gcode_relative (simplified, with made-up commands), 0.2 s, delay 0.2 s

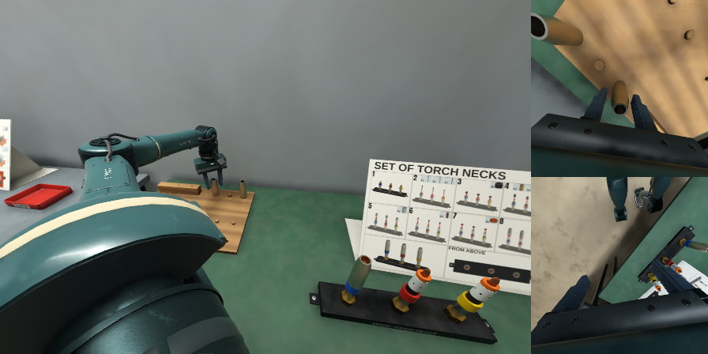R 300 -185 341, 0 0 -100, 0 100 0, 110. L 325 677 65, 0 0 -100, -98 18 0, 43. Base. Head 50 32. Camera 87 69 486, 55 65 -53, 77 -64 0

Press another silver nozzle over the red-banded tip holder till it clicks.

T2 G91 G1 X0.1 Y-0.2 Z-0.4
